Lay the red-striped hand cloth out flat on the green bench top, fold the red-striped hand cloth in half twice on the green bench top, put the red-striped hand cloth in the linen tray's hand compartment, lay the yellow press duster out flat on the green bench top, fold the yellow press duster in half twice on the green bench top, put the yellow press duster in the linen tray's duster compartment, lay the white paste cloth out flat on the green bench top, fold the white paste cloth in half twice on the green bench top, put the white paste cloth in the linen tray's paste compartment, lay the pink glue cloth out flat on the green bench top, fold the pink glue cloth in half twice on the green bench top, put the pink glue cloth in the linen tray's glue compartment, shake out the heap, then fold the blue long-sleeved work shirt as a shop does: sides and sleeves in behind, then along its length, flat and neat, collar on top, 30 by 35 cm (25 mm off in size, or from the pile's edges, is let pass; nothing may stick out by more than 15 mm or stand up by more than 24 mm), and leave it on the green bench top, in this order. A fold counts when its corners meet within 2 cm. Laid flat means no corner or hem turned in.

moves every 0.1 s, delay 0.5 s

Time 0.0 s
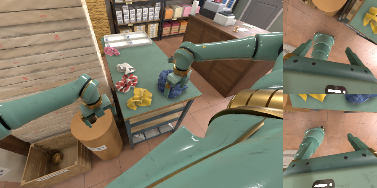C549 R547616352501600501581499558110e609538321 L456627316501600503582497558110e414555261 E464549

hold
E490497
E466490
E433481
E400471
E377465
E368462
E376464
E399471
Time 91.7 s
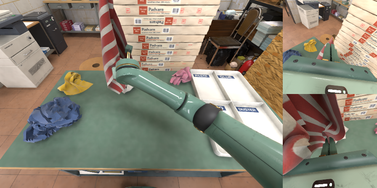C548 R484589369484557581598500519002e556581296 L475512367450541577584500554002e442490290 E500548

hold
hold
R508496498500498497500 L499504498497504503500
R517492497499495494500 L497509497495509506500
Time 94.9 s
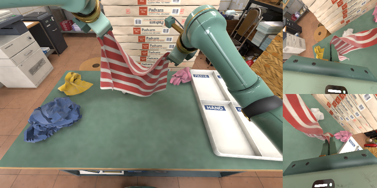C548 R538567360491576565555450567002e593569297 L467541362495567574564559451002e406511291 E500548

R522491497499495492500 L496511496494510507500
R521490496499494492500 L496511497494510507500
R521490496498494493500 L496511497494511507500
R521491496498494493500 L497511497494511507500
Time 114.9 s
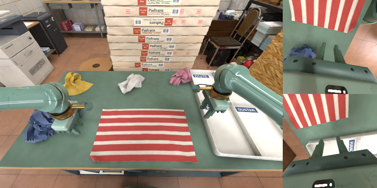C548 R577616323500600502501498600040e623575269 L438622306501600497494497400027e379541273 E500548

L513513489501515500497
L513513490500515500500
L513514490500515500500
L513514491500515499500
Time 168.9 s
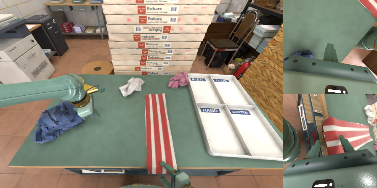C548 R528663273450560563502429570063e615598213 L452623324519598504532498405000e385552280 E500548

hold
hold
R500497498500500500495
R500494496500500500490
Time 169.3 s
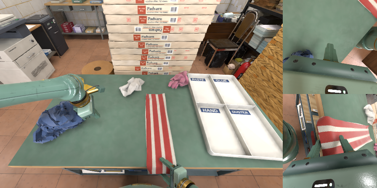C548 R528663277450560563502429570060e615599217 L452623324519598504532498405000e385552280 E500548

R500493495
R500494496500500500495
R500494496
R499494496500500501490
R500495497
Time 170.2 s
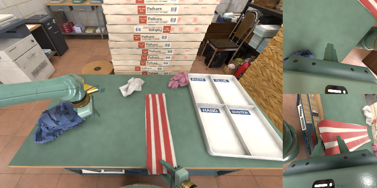C548 R528659275450560562502429570035e616597215 L452623324519598504532498405000e385552280 E500548

hold
R500500500500500500492
hold
R500500499500500500492
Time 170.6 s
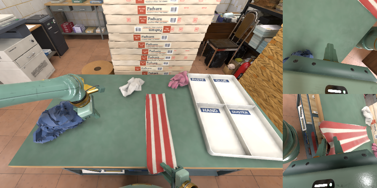C548 R528658275450560562502429570024e617597215 L452623324519598504532498405000e385552280 E500548

hold
hold
R500499499500500500493
R500499499500500500493
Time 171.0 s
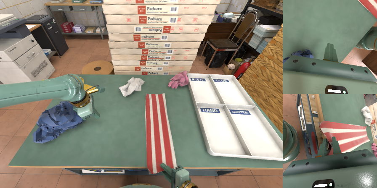C548 R528658275450560562502429570016e617597215 L452623324519598504532498405000e385552280 E500548

R500499499500500500495
R500500500500500500495
R500500500500500500495
hold
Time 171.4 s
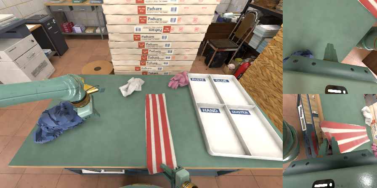C548 R528658275450560562502429570011e617597215 L452623324519598504532498405000e385552280 E500548

hold
R500493503495500500500
R500487506489500500500
R500485507486500500500
R500485507486500500500
R500484506487500500500
R500484506487500500500
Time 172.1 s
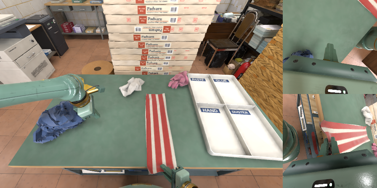C548 R528657275450561562502429571010e618596217 L452623324519598504532498405000e385552280 E500548

R500484507486500500500
R500484507486499500500
R500481506487499500500
R500478506488500500500
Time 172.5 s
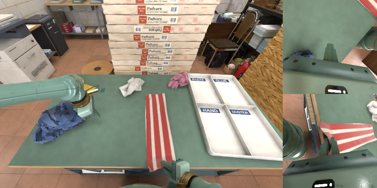C548 R528652277450570551503442582010e621595225 L452623324519598504532498405000e385552280 E500548

R499476506488500500500
R499477507488500500500
R499477508488500500500
R500476508488500501500
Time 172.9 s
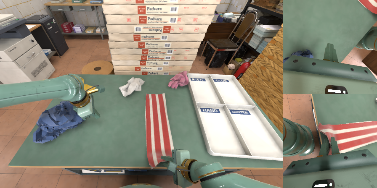C548 R528644281450580534502462592010e623592238 L452623324519598504532498405000e385552280 E500548

R500476508488500501500
R500477508488500500500
R499476508489500500500
R499476508491499500500
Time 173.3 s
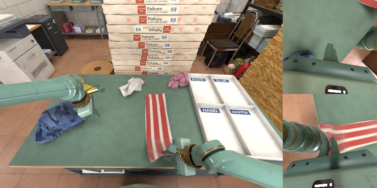C548 R528635283450584522502476597010e623590247 L452623324519598504532498405000e385552280 E500548

R500476508493499500500
R500476508493500500500
R500476508493500501500
R500476508493500500500
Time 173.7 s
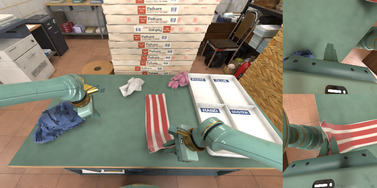C548 R528625287450586507503493600010e622586258 L452623324519598504532498405000e385552280 E500548

R499476507493500500500
R499478506494500500500
R500486504496500500500
hold
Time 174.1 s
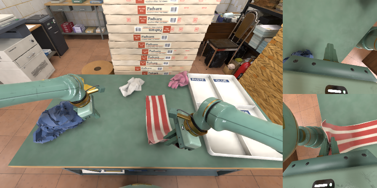C548 R528613291450587496502506600010e621579269 L452623324519598504532498405000e385552280 E500548

R500499500
hold
hold
hold
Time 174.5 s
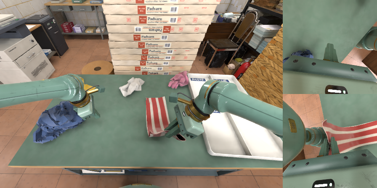C548 R528604294450586488502516599010e620574275 L452623324519598504532498405000e385552280 E500548

hold
hold
R500488500498500500500
R501476500496500500500
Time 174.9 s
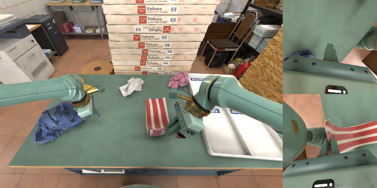C548 R528603294450586487502516599010e620573275 L452623324519598504532498405000e385552280 E500548

R501470501495500500500
R501469501495500501500
R500469502495499501500
R500469502495500500500
R500469501495500500500
R500471500496500500500
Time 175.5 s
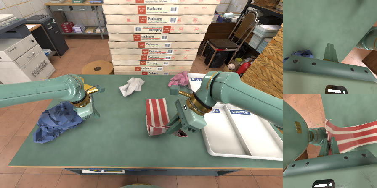C548 R528597294450585484503520598003e620568278 L452623324519598504532498405000e385552280 E500548

R500482500
R500494500499500500500
hold
R500500499
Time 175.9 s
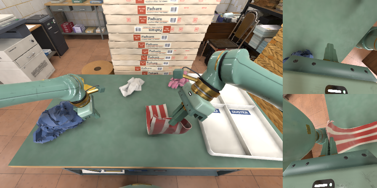C548 R528585295450584479502526597003e620562282 L452623324519598504532498405000e385552280 E500548

hold
hold
hold
R499510498
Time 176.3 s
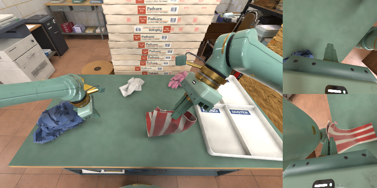C548 R528577296450583476503530595003e619557284 L452623324519598504532498405000e385552280 E500548

R499520495502500500500e500517494
R499524493
R500524493502500500500 L500499500
R501524494503500500500
R501525494
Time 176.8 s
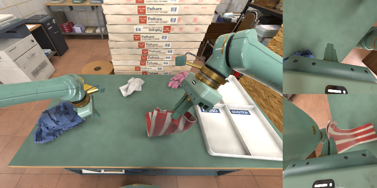C548 R528578295450583476502530595003e619557284 L452623324519598504532498405000e385552280 E500548

R500525501
R500526508499500500500
R500526512498500500500
R501525514498500500500
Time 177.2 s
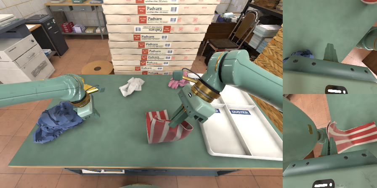C548 R528588293450584478502527596003e620564281 L452623324519598504532498405000e385552280 E500548

R500518517497500500500
R500512521497500500500
R500508523497500500500
R499507523496501500500
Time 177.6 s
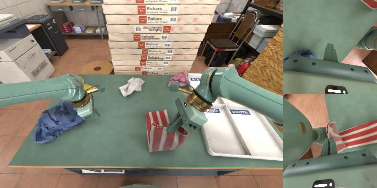C548 R528601295450583477502527596003e619572277 L452623324519598504532498405000e385552280 E500548

R499507523496501500500
R500508523497500500500
R500510522498500499500
R500513520498500499500
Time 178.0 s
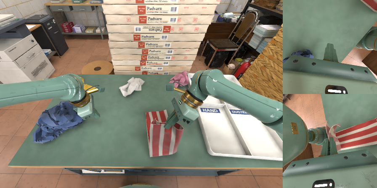C548 R528607304450582473502532595003e615574280 L452623324519598504532498405000e385552280 E500548

R500515520498500500500
R500515520498501500500
R501514520498501500500
R501514520498500500500
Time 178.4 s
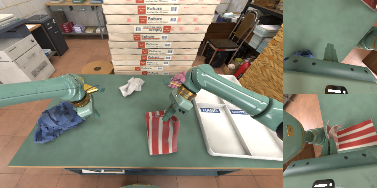C548 R528611314450581469502537593003e610575284 L452623324519598504532498405000e385552280 E500548

R500514520498500500500
R499515520
R500517520499501500500
R501521519
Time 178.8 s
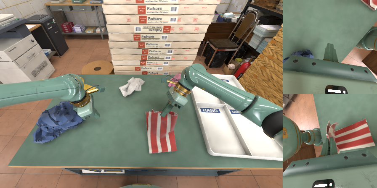C548 R528616321450579466502540591003e605576287 L452623324519598504532498405000e385552280 E500548

R501524520499500499500
R501526520499500499500
R500526519
R499523517500500500500
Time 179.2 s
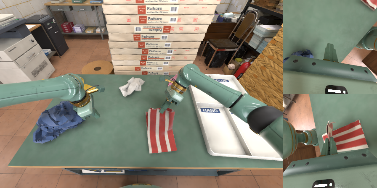C548 R528623330449578463502543590003e598578291 L452623324519598504532498405000e385552280 E500548

R500513511
R500504504
hold
R501500499500501499500
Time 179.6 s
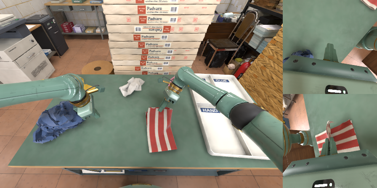C548 R528635339450577461502546589003e583579296 L452623324519598504532498405000e385552280 E500548

hold
R500500500
hold
hold
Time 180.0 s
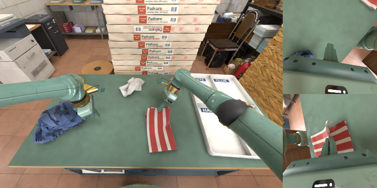C548 R528638342450577461501546589003e577578298 L452623324519598504532498405000e385552280 E500548

hold
hold
R500499500 L500500499
R500498500 L500503499e500507499
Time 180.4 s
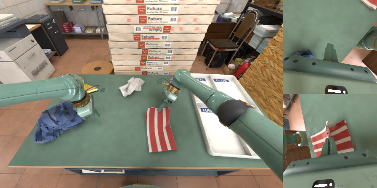C548 R528638342450577461503546589003e577578298 L452623324519598504532498405000e385552280 E500548

Re507508500 L500508499e499516498
Re511513500 L499513500e499522499
Re513515501 L499515500e499525499
R500499500e513514502 L500515500e499525500
Re510512502 L501514500e499522500
Re507509502 L501510500e500518500
R500500499 L500506499
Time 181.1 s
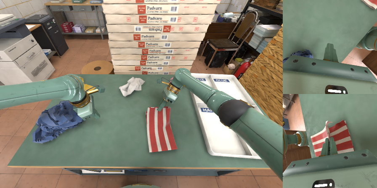C548 R528636342450578461503546589003e580579297 L452623323519598504532497405000e384555279 E500548

R500500499 Le500507499
hold
hold
L500499500
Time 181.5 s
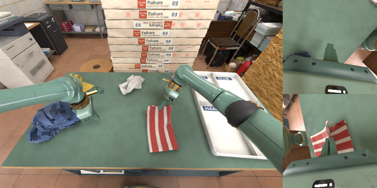C548 R528630340450578461503546589003e584578296 L452623322519598504532498405000e384557277 E500548

hold
hold
hold
R500506503501498501500
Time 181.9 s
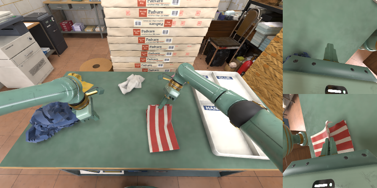C548 R528628339450577461503546589003e585577296 L452623321519598504532498405000e384559276 E500548

R499513506501497501500
R498516508501497500500
R498516509502497500500
R499516509502497500500
R500514507502497500500
R500508504
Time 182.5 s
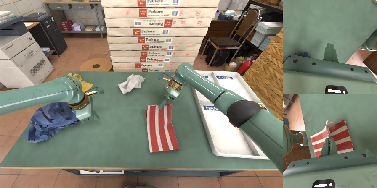C548 R528629340450577461501546589003e584577296 L452623321519598504532498405000e384558276 E500548

R500503502
hold
hold
hold
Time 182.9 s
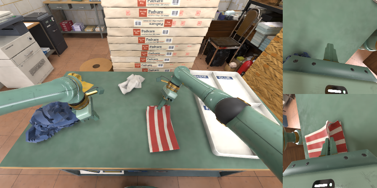C548 R527636343451577460497544590003e573576299 L452623321519598504532498405000e384558276 E500548

hold
hold
R500500502501500500512
R499500504503500500527
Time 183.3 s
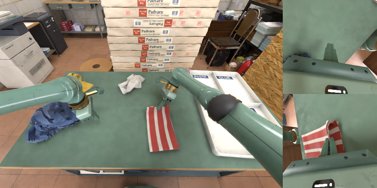C548 R527639345452578460495543590003e568575300 L452623321519598504532498405000e384558276 E500548

R499499505503500500500
R500499505503500500515
R499499506503500501500
R501499505504500501500
R504492502506500500500
R508485497508500500505
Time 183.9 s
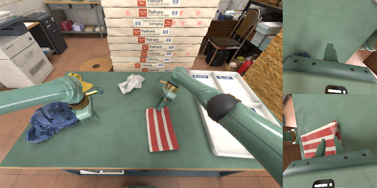C548 R527639346452579462495541591030e568574300 L452623321519598504532498405000e384558276 E500548

R510481494510500501500
R509480494511500501495
R514482489510500500500
R522488481508501497494
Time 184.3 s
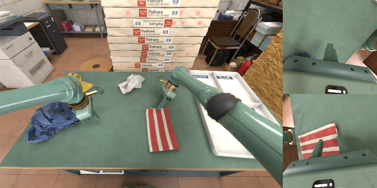C548 R527638348451580465495537593045e568574300 L452623321519598504532498405000e384558276 E500548

R529493474507501496500
R531494470507501495495
R531494470507501495500
R531495473506502494495
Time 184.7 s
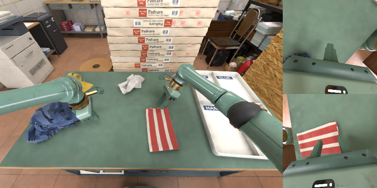C548 R531630346451585479495521598045e591579293 L452623321519598504532498405000e384558276 E500548

R531496475506502494500
R529495476506501495500
R521495481504501496500
R510498491502500498500
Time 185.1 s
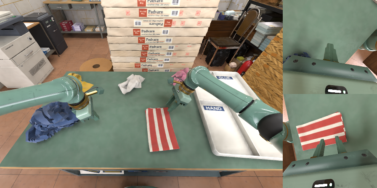C548 R541627337456589489498511599035e606579284 L452623321519598504532498405000e384558276 E500548

R502500498
hold
L500500500500500500514
L507502505501503498509
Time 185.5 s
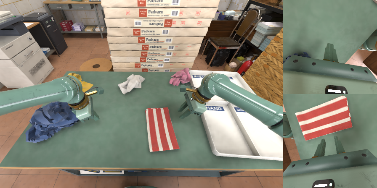C548 R554625326463593500501501600030e621576272 L452623321519598504532498405000e384558276 E500548

L517505514502508493508
L524508522503511490500
L527509525504512489513
L528509524505513489500
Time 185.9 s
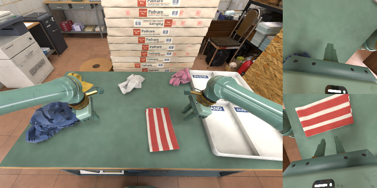C548 R557625324465594501501499600030e623574269 L452623321519598504532498405000e384558276 E500548

L528507523505513489508
L528506523505512489500
L527506523504512489509
L526506523504512488500
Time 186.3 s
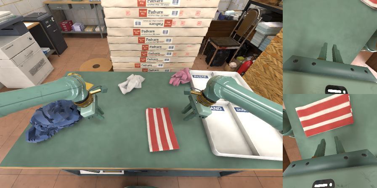C548 R557625324465594501501499600030e623575269 L460626328529596503520498402026e389563280 E500548

L526507523505512488508
L526507523505512489500
L526506522504512489509
L526505522504512489500
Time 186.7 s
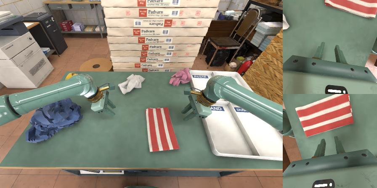C548 R557625324465594501501499600030e623575269 L470629336542591503504501400034e395568283 E500548

L526506522505512489500
L520505516504508492500
L510503507502503496500
hold
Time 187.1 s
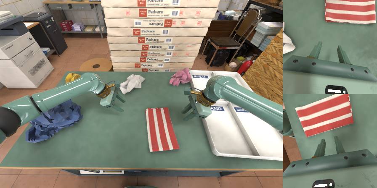C548 R557625324465594501501499600030e623575269 L482632346557582498486507401051e406575288 E500548

L499499500
hold
hold
hold
